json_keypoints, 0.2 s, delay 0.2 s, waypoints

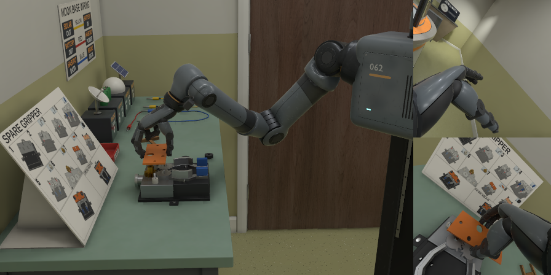R 543 -467 925, 0 0 -100, 77 -63 0, 54, tips 16 8 124, 26 79 125, 6 79 125, -13 42 56. L 446 285 1120, 71 -68 -21, -69 -73 3, 96, tips 17 13 122, 29 -106 123, 6 -107 125, -18 -107 121. Camera 1203 530 1396, -61 -72 -34, -76 65 -2
{"right": {"points": [543.5, -467.3, 1044.5, 514.7, -443.7, 924.6, 572.3, -490.8, 924.5], "thumb": [16.3, 8.1, 123.8], "index": [26.5, 78.9, 124.7], "middle": [5.6, 79.2, 124.5], "ring": [-13.5, 42.0, 56.4]}, "left": {"points": [361.3, 366.7, 1145.4, 406.1, 243.3, 1122.3, 485.8, 327.5, 1118.6], "thumb": [16.9, 12.6, 122.0], "index": [29.1, -106.0, 123.5], "middle": [5.6, -106.9, 124.6], "ring": [-18.0, -107.0, 121.0]}}

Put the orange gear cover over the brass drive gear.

{"right": {"points": [553.2, -452.1, 1032.4, 530.5, -432.5, 912.5, 575.9, -471.0, 912.4], "thumb": [17.5, 29.8, 121.5], "index": [25.5, 67.4, 123.7], "middle": [5.6, 68.6, 122.3], "ring": [-13.4, 42.1, 56.4]}, "left": {"points": [361.2, 366.8, 1145.5, 405.6, 243.2, 1122.5, 485.6, 327.1, 1118.9]}}
